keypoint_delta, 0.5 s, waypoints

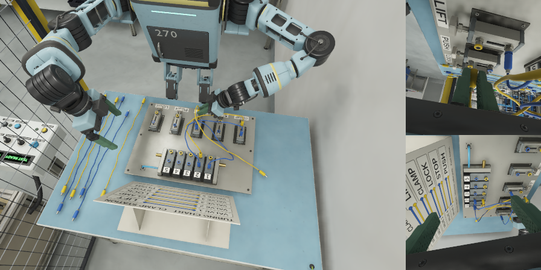R -259 574 364, 37 93 4, -9 -1 100, 110. L -1 797 601, -70 70 11, -16 -1 -99, 11. Base. Camera 911, 1 86 51, 100 -1 0

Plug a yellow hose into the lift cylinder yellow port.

R500500500 L500511500501501510498501488 B500500500
